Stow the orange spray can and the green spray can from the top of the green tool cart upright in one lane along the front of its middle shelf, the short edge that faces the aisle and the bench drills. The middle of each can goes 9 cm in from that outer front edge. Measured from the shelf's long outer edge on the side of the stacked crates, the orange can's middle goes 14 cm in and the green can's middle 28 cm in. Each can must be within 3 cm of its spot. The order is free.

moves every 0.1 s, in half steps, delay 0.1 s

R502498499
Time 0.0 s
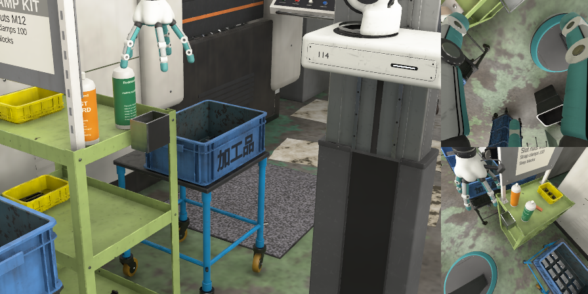C522 R461596636500600500582500442158t500410647i585472647m553573647r447573647l415472647e539471614

hold
R502498499500502500500
R502500499501504502500
R502500499501506502500
R502500499501510502500
R500502500502512504500
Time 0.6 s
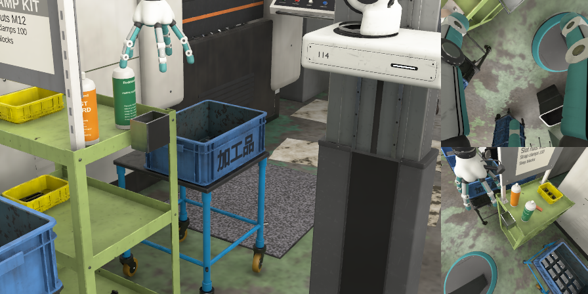C522 R461596636499600500579501439158t500410647i585472647m553573647r447573647l415472647e539471614

R498504501500514504500
R498504501500518504500
R499504503502520504500
R499504503502522506500
R498504501500524506500
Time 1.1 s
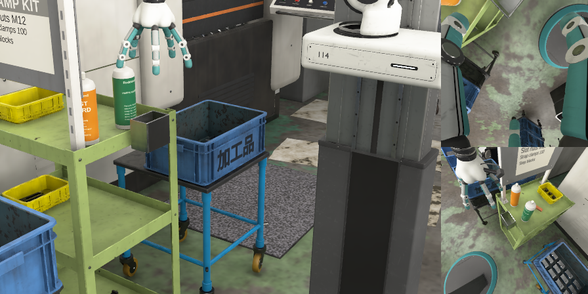C522 R460597637496600502568504427158t500410647i585472647m553573647r447573647l415472647e539471614

R498504501499528507500
R499506503499530509500
R499506503499532509500
R497506503499534509500
R496506502498536510500
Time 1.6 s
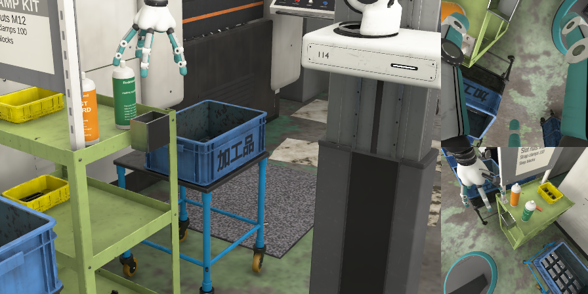C522 R458599638489599503545508411158t500410647i585472647m553573647r447573647l415472647e539471614

R496508502498538510500
R497506503498540512500
R497506503496540512500
R497506503495542513500
R495506504493544514500
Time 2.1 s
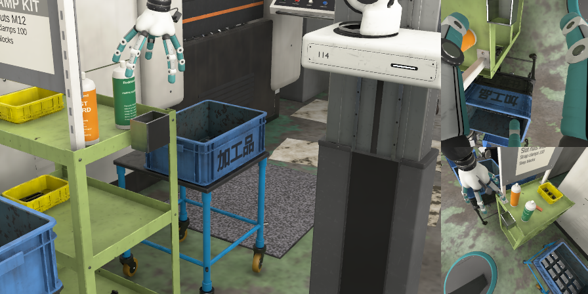C522 R456602639480598506504507400158t500410647i585472647m553573647r447573647l415472647e540470614

R495504504493546514500
R497504503491548515500
R497504503492548516500
R497504503490548517500
R497504503487550516500
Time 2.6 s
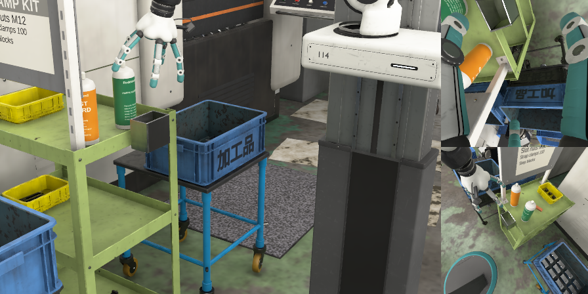C522 R454603640469595509460496409158t500410647i585472647m553573647r447573647l415472647e541470614

R497502503485550517500
R497502503484550520500
R497500503484550520500
R499500503482550518500
R499498503480550519500
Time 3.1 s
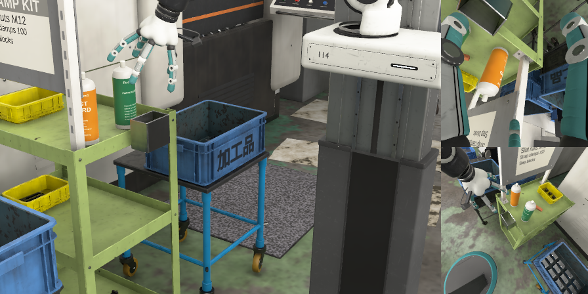C522 R453604641460591512427476435158t500410647i586472647m553573647r447573647l415472647e541470614

R500500504481550521500
R499498503479550522500
R501498502478548520500
R501496502476548521500
R501496502474546522500
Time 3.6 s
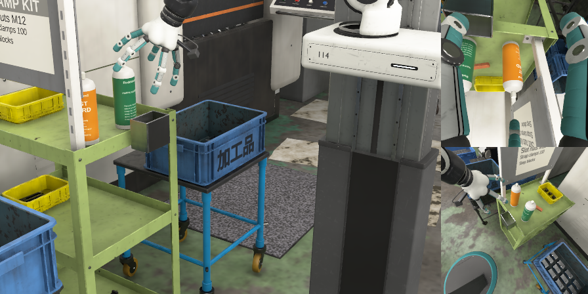C522 R452604643449585516414452482158t500410647i586472647m553573647r447573647l415472647e542469614

R503494501474544522500
R503494501472544522500
R503494501472544522500
R503492501472542522500
R504492500471540523500
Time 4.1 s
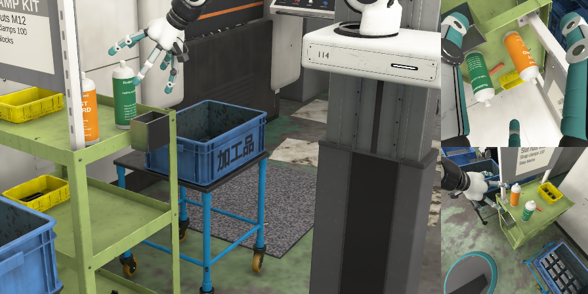C522 R452602643439577520431437535158t500410647i586472647m553573647r447573647l415472647e543469614

R503490503471540523500
R505490502472538522500
R504490500472536522500
R504492500471534523500
R504490500472532520500
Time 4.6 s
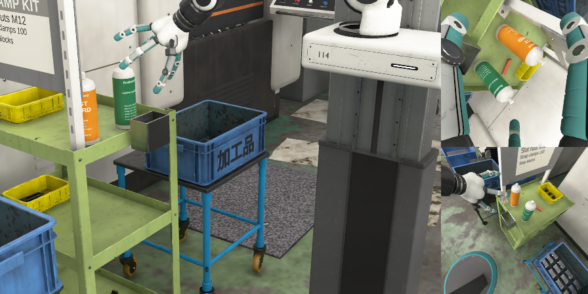C522 R452600644432569522461439569158t500410647i586472647m553573647r447573647l415472647e544468614

R507490501472530520500
R507490501474528520500
R506490500474526520500
R506490500474524520500
R506492500475522517500
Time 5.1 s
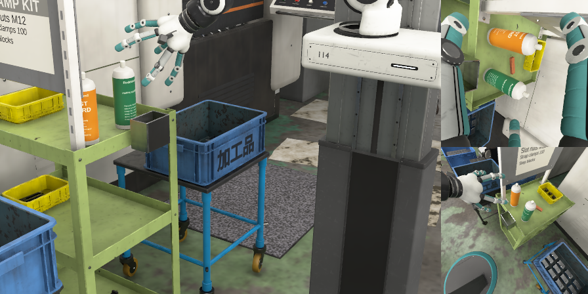C522 R454597644425562525493456589158t500410647i586472647m553573647r447573647l415472647e544468614

R506490500476522516500
R506490500478520516500
R506492500480518515500
R506492500480516515500
R506492500482514514500
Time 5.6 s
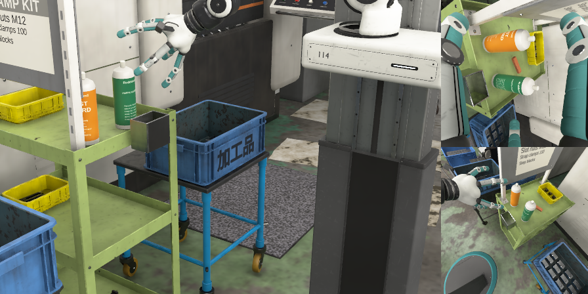C522 R455595644421556527516477596158t500410647i586472647m553573647r447573647l415472647e545468614

R504492500483512511500
R504494500485510511500
R504494500487510510500
R504494498488508507500
R504494498492506506500
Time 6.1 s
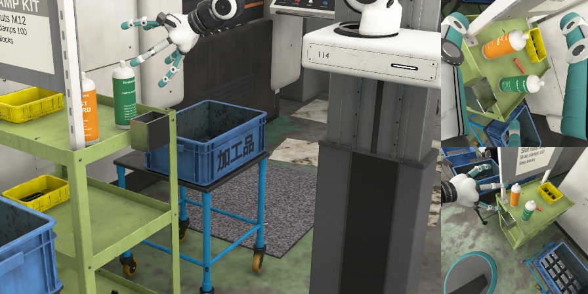C522 R456593644419552527528495596158t500410647i586472647m553573647r447573647l415472647e545467614

R504496498493506505500
R502496499493504505500
R502498499497502503500
R502498499498502501500
hold
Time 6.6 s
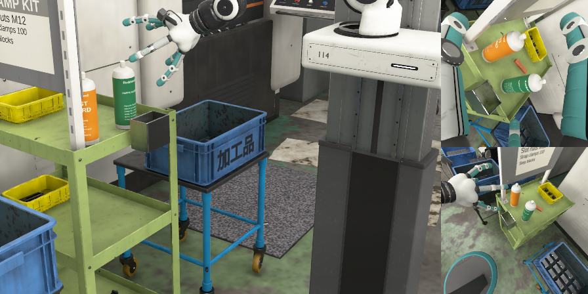C522 R456593644418550527532500595158t500410647i586472647m553573647r447573647l415472647e545467614

R502498499
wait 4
R502498499
hold
R502498499
hold
hold
Ri501500500l499500500
Ri507498497l493498497
Ri513496493l487496493
Ri523493486l477493486
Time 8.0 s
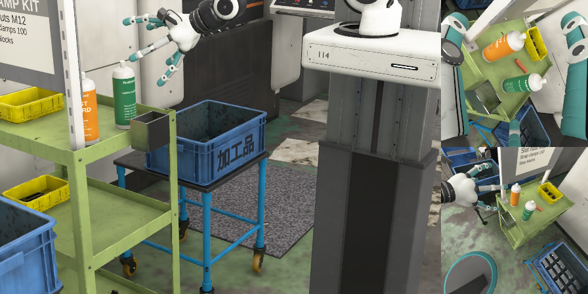C522 R456592644418550528532500595158t500410647i587472646m553573647r447573647l413472646e546467614

hold
Ri512496491l488496491
Ri505498496l495498496
hold
Ri503499497l497499497
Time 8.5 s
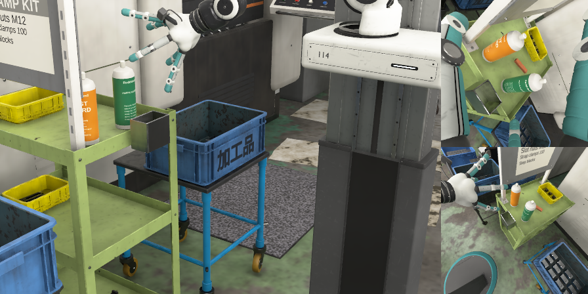C522 R456592644418550528532500595158t500410647i610465632m553573647r447573647l390465632e546467614

R501500502501500502500t500501500
R500502504502502504500m500499500r500499500
R498506510502506504500t500503500m498498500r502498500
R496512517502508506500t500504501i499500500m498497501r502497501l501500500
R494516522503510507500t500501500i500500499m500500499r500500499l500500499
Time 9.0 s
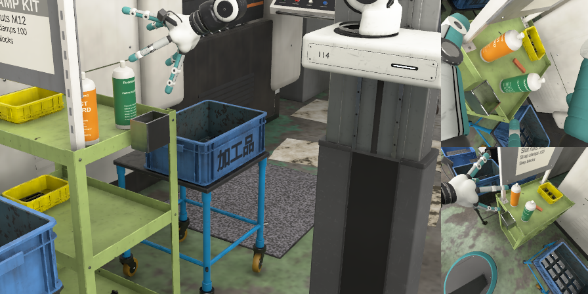C522 R456593645418549530534500594158t500412647i613464629m552572647r448572647l387464629e544468615

R494520526504514509500t500502500i501500499m499498500r501498500l499500499
R494522528505516511500t500503499m498497499r502497499
R495524530506516510500t500504500m497496500r503496500
R493522531506516510500t500504500m497496500r503496500
R493520531506516510500t500503500m497496500r503496500
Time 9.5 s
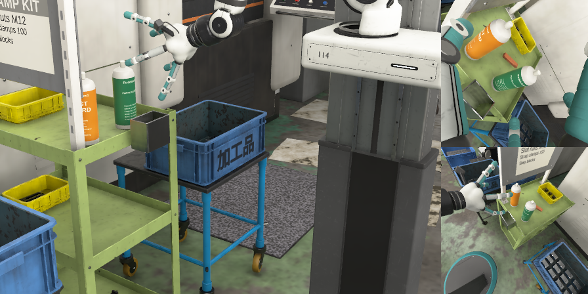C522 R454599653418540541545500589150t500417647i613464628m549567647r451567647l387464628e533476618

R494520533506514510500m497496500r503496500
R495520535506514510500t500502500m497496500r503496500
R495520535506516510500t500503500m497496500r503496500
R496524532506516508500t500503500
R495524530506516508500t500505500m497496500r503496500
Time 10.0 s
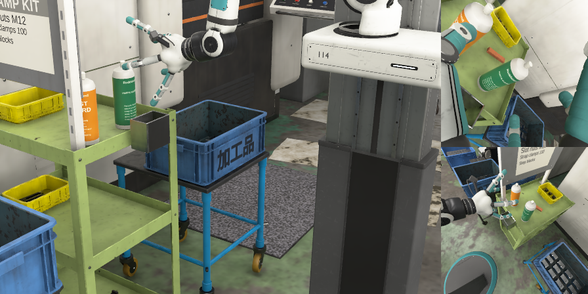C522 R452605664422529556559500581136t500422647i613464629m544561647r456561647l387464629e521488622

R495522530508516510500m497496500r503496500
R495518530508514510500t500503500m497496500r503496500
R494516526506512508500t500503500
R496512521505510507500t500503500m498498500r502498500
R499508513504508505500t500504500
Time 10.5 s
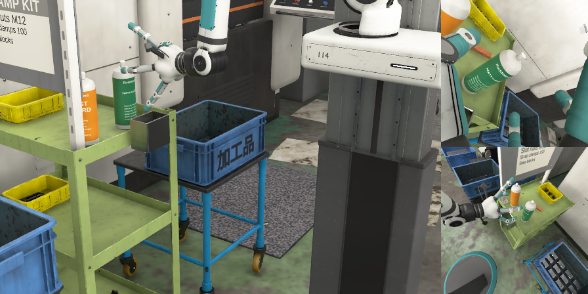C522 R450610672428520566568500573125t500427647i613464629m541556647r459556647l387464629e514497624

R501504508503506501500t500504500m499499500r501499500
Rt500501500i499500501m499498500r501498500
Rt500506500i497501503m496494500r504494500l503501503
R502500499t500501500i500500501m500499500r500499500l500500501
Rt500501500m501501500r499501500
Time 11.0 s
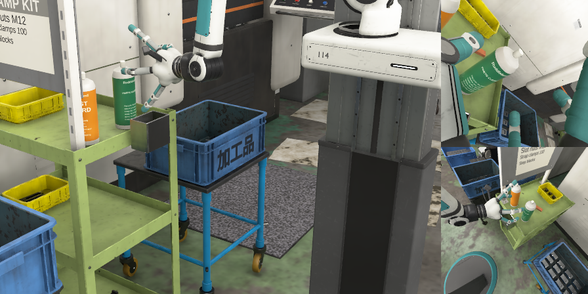C522 R450611674431518570571500570114t500433647i612464630m538552647r462552647l388464630e512501624

R500498500
R497498503
R492498508i501499498
R488498514l498499498
R486500519t500501500i503499497
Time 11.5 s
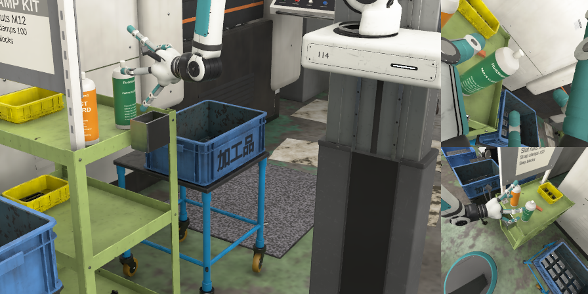C522 R449612675431518570571500570117t500433647i611464631m539554647r461554647l389464631e512501625

R481502523i502499498
R477504523l500500499
R476504521i503499497m499500500r501500500
R478504520t500501500i502500498m499499500r501499500
R482504518t500505500i501500499m497496500r503496500l501500501
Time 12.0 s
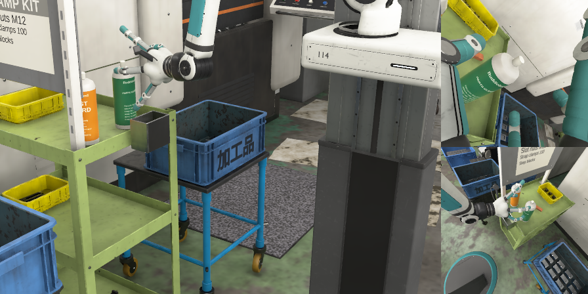C522 R442613682431518570571500570117t500434647i611464631m539554647r461554647l388464629e512504628

R484504518t500502500i502499498m499498500r501498500l499500500
R484508518501502502500t500503500i502499498m498497500r502497500
R482512518t500498500i503499497m500499500r500499500
R481518517500504500500
R484520518500506500500t500504500i501500499m497496500r503496500l501500501
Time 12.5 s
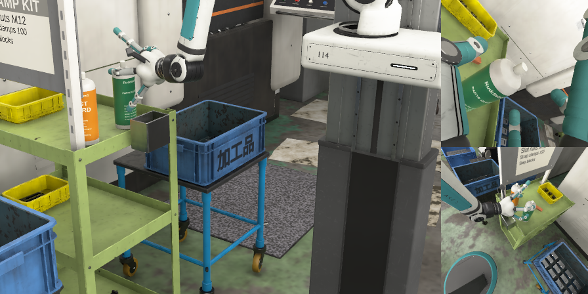C522 R437615687431517571572500570110t500437647i610464631m537551647r463551647l387464629e510508630

R484522518500506500500t500500499i503499498m499500500r501500500l501500500
R487524516t500503500m498498500r502498500
R491524515t500502500i502499498m498497500r502497500
R494524511t500501500i502500498m500499500r500499500
R495526509t500502500m499499500r501499500l496499496
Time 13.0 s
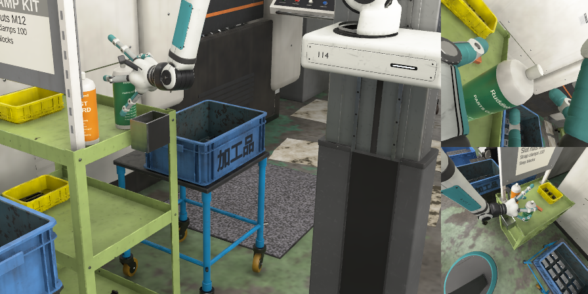C522 R432623692434517573574500567103t500439647i612463629m535548647r465548647l391465633e507517633

R495524509t500504500i499500501m498497500r502497500l496499496
R496522506t500501500i500499500m500499500r501499500
R497518503t500502500m499499500
R500516500
R502510499i500501500
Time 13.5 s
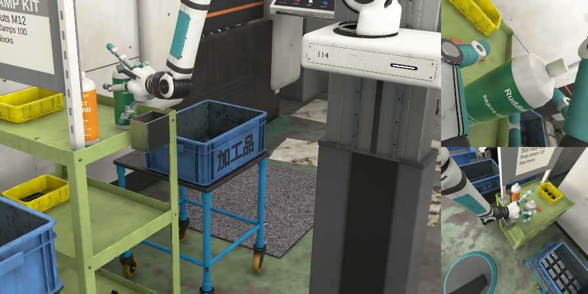C522 R431629694434517573574500567099t500441647i613463629m534546647r466546647l392465633e506523634

R502504499
hold
R502498499
hold
Rt500503500m498498500r502498500
Rt500505500m497496500r503496500
Rt500505500m497496500
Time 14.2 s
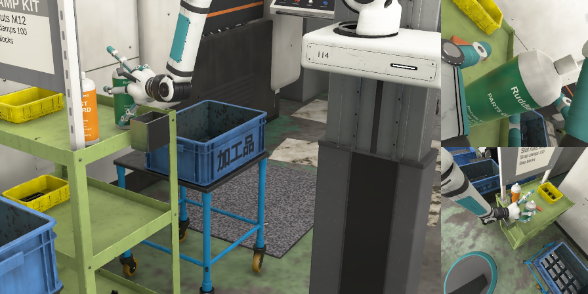C522 R431631694434517573574500567096t500444647i613464629m533545647r467546647l392465633e506524634

Rt500505500m497496500r503496500
Rt500505500m497496500r503496500
Rt500505500m497496500r503496500
Rt500505500m497496500r503496500
Rt500505500m497496500r503496500
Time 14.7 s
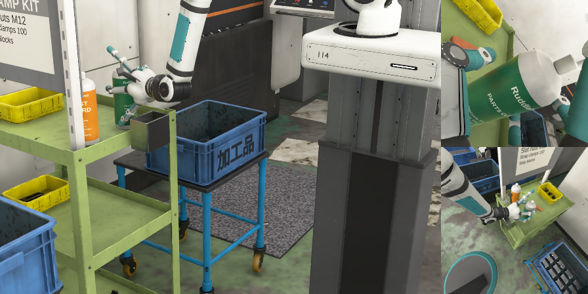C522 R431631694434517573574500567080t500452647i613464629m528539647r471540647l392465633e506524634

Rt500505500m497496500r500499500
Rt500505500m497496500r499501500
Rt500505500m500499500r499501500
Rt500505500
Rt500505500
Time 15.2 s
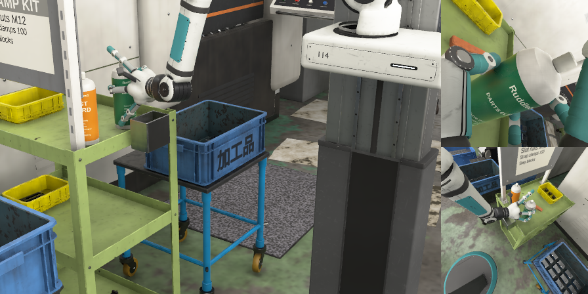C522 R431631694434517573574500567073t500460647i613464629m527537647r472539647l392465633e506524634

Rt500505500
Rt500501500r500499500
Rt500509496i498500502m494491497r506492498l497499497
Rt500521490i495501505m488481493r512483494l499499499
Rt500530484i494502505m482474489r518476490l502500502
Ri494502505m484475489r515477491l504501503
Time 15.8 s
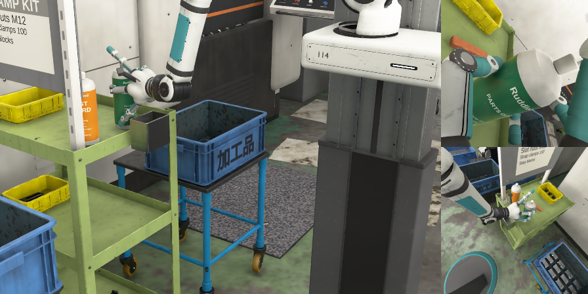C522 R431631694434517573574500567067t500464646i611464631m525536646r474537646l392465634e506524634

Rt500529485i494502505r513477491l505502504
Ri494502505m487475490r511477492l505502504
Ri494502505m488475490r510476492l506502504
Ri495502504l504501503
Ri498501501m488474490
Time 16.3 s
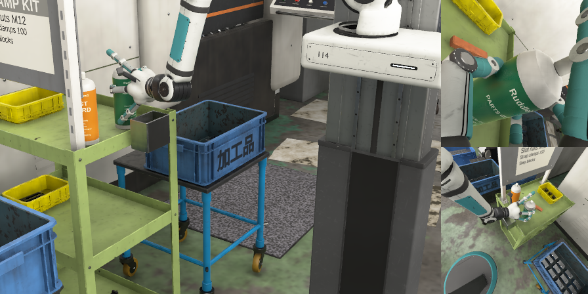C522 R431631694434518573574500567064t500465645i602467638m523535646r477537645l398467638e506524634

Rr509476492l503502502
R502496499m489474490l502501501
R502488499
R502476499r509475491l504502503
R502464499m490474489r509475491l505503503
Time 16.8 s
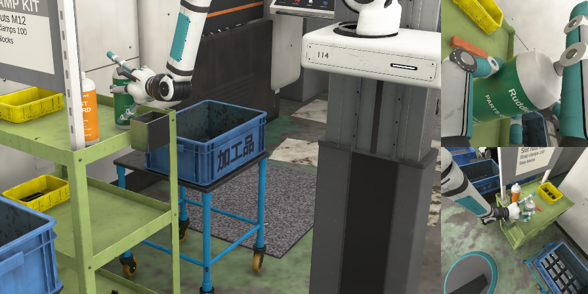C522 R431630694434518573574500567064t500465645i596469643m523535646r477537646l400467639e506524634

R504454498
R503444497i504498497m491474490r508475491l503502502
R503442492r508474491l505503503
R507444486
R512446478500498500500
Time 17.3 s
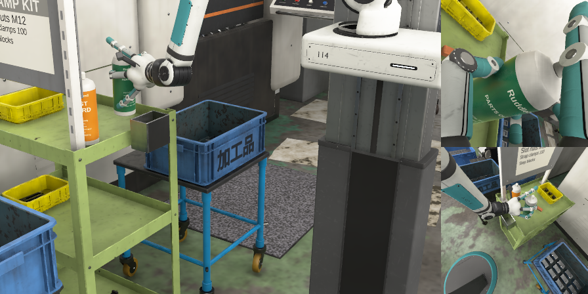C522 R431618693434518573574500567064t500465645i595469643m522535646r476537646l403467641e509513632

R516448470500496500500m492474490r507474491
R517452463501494502500
R519462457501492502500
R520470455500492500500
R523476456500492500500m493474490r505474491l504503503
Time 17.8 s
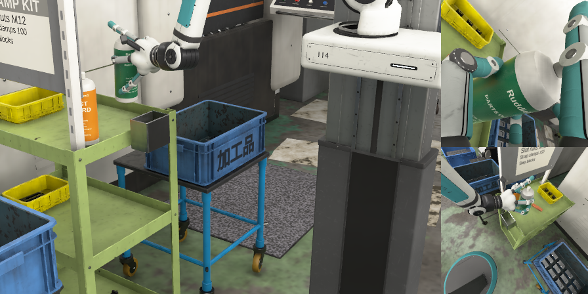C522 R435606685431517570571500570064t500465645i595469643m523534646r476537646l404468642e514500628

R527478454500492500500
R527484450500490500500
R524484449501488502500m494474491l502502501
R523484447501488502500
R525486444500488500500m495474491r504473492
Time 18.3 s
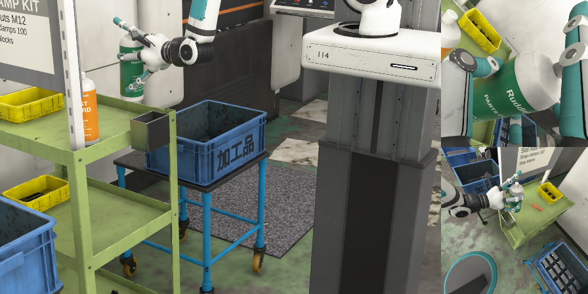C522 R441601671425518563564500577064t500465645i595469643m523534645r476536646l404467642e517493622

R523484445500488500500l504503502
R519484447502490499500
R515484446500490500500r503473492l505503503
R514486444500490500500l506503503
R512484445500492500500
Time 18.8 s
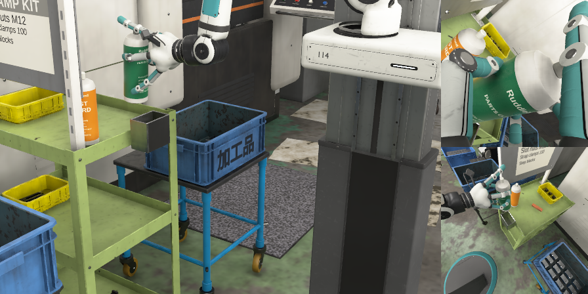C522 R446598656419518555556500583064t500465645i595469643m523534646r476536646l405467642e520487616

R511484448499492498500
R506484448499490498500m496474491r502473491l505504503
R505486448499490498500
R505488455499492498500
R504490464499494498500
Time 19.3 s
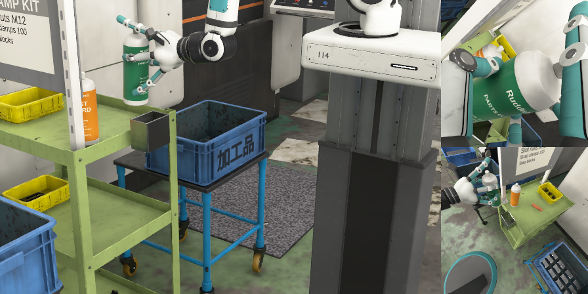C522 R447594640414520547548500588064t500465645i595469643m523534645r476536646l406467642e523482607

R504492472m497473491
R504494483498498501500
R503496492
Rm498474491r501473491
hold
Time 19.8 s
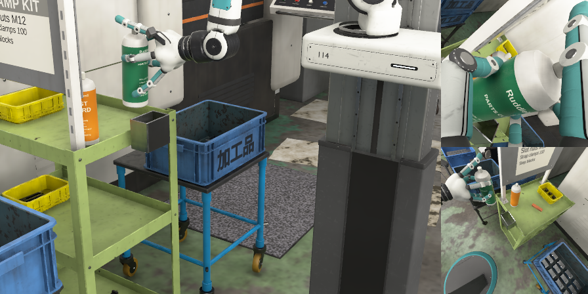C522 R448593635413521545546500589064t500465646i595469643m523534645r476536646l407467642e524481605

hold
Rr500473491
R502502499
R502508499e502510499
R502514499m498474492r499473492e504516500
R504520500e506522500
R504526500e503528501
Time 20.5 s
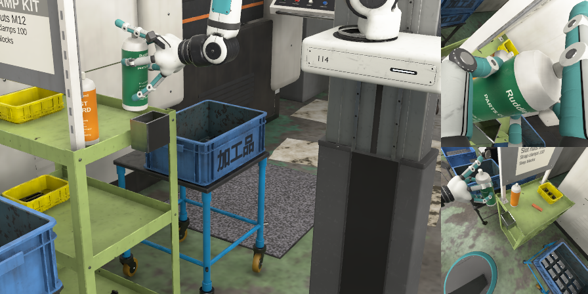C522 R448596635413521545546500589064t500465646i595469643m523533646r476536646l407467643e524483605

R503534501e503534501
R502538499m499474492r498472492e500540500
R502544499e496544500
R502546499e494546500
R503546501e494546502
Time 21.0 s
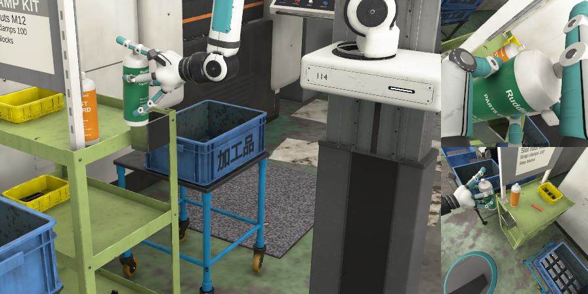C522 R448608635413521545546500589064t500465646i595469643m523533646r475536646l407467643e524494605

R503540501e500542500
R504540498e502540499
R504540498e502540499
R504538498m500474492r497472491e503540501
R503538501e503540501
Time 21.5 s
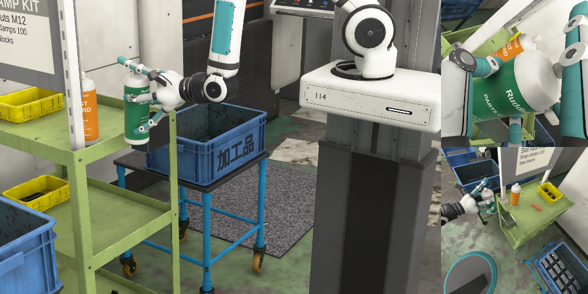C522 R448620635413521545546500589064t500465646i595469643m523533646r475536646l407467643e523506605

R503540501e503542501
R503542501e502542499
R502542499e502542499
R502542499e500542500
R502538499e502540499
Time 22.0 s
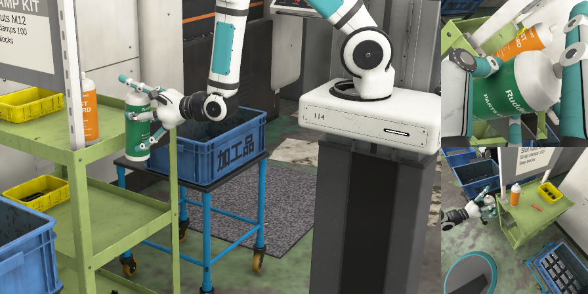C522 R448634635413521545546500589064t500465646i595469643m524533646r475536646l407467643e523521605

R502540499m501474492r496472491e500540500
R504540500e502540499
R503540501e503542501
R502538499e504540500
R502540499e502542499
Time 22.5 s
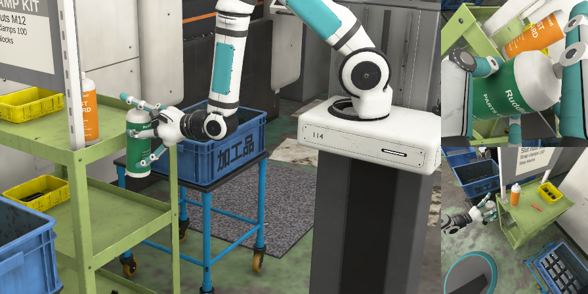C522 R448644635413521545546500589064t500464646i595469643m524533646r475536646l407467643e523530605

R504540498e502540499
R503540501e500542500
R503538501e503540501
R502540499m501475492r495472491e503540501
R502540499e502542499
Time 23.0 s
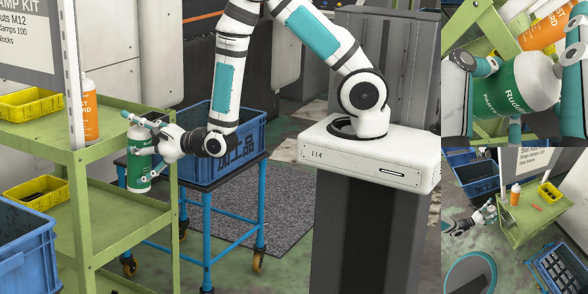C522 R448656635413521545546500589064t500464646i596469643m524533646r475536646l407467643e523542605

R502542499e500542500
R503540501e500542500
R502540499e500540500
R502538499e502540499
R502538499e504538500
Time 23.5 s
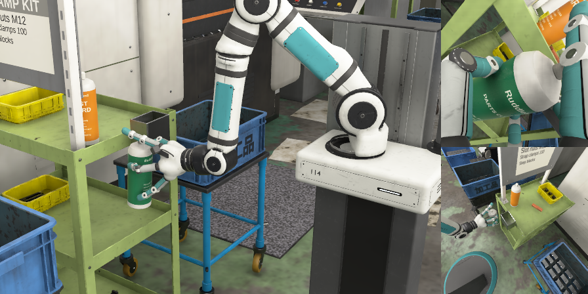C522 R448669635413521545546500589064t500464646i596469643m524533646r474535646l407467643e523556605

R503538501e504540500
R503542501e500542500
R502540499e500542500
R502540499e500540500
R502538499e502540499
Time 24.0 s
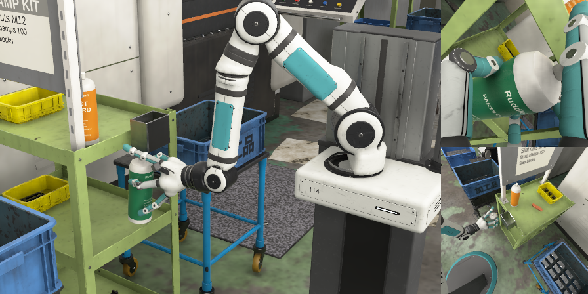C522 R448681635413521545546500589064t500464646i596469643m524533646r474535646l407467643e523568605

R502538499e503540501
R502538499e504538500
R503534501m502475492r495472491e507536501
R503526501e511530500
R502520499e508522499
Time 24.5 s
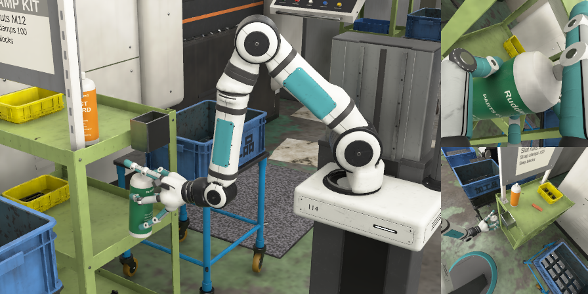C522 R448691635413521545546500589064t500464646i596469643m524533646r474535646l407467643e524578605

R502514499e502516499
R502508499e498510501
hold
hold
R501498502
R497500503499500498500
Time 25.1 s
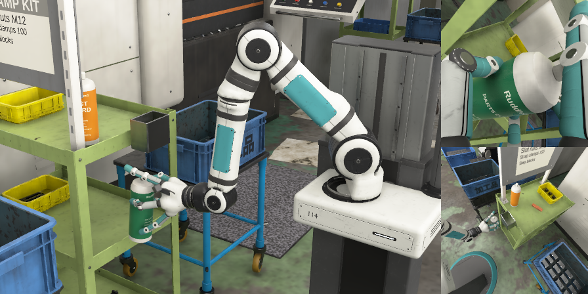C522 R448693635413521545546500589064t500464646i596469643m524533646r474535646l408467643e524581605

R494500507
R490498513499502498500
R487500516498502496500
R483500522498502496500
R480500526498502496500
